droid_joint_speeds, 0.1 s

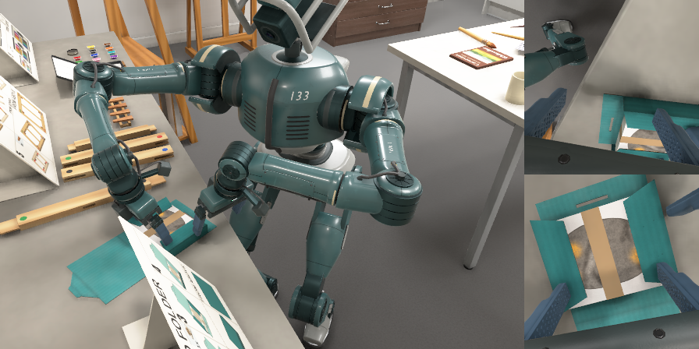R joints 105 34 -107 88 -62 88 -111, 457 -144 41, -26 9 -96, 33 95 0, 104. L joints 91 25 -86 108 -80 75 -29, 372 -24 45, -10 -33 -94, 93 -36 3, 104. Torso joints 256. Base. Camera 1035 414 761, -72 -35 -60, -44 90 0

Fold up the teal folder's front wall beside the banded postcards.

[0.00, 0.00, 0.00, 0.00, 0.00, 0.00, 0.00, 0.05, 0.19, -0.36, 0.04, -0.07, -0.02, 0.34, -0.82, 0.06, 0.000, 0.000, 0.000, 0.00]
